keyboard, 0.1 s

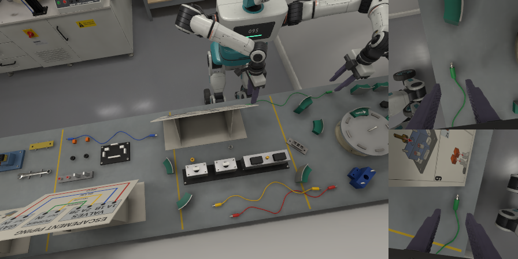R 241 817 502, 9 98 -17, -17 19 97, 50. L 666 815 560, -7 100 -1, 13 -1 -99, 50. Base. Camera 894, -6 93 37, 100 6 0

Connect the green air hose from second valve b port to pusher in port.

L> d1
